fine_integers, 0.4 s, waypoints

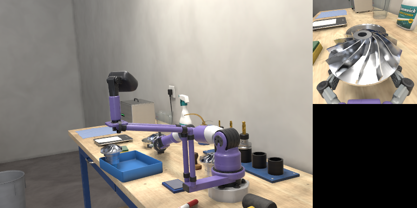R 650 -3 47, 93 -26 -26, -27 -96 0, 81. Camera -1049 705 525, 91 -39 -14, -40 -92 -7
64983,-292,4740,23448,-3233,18018,8096

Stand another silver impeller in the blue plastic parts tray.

64971,-292,4784,23471,-3141,18065,5294
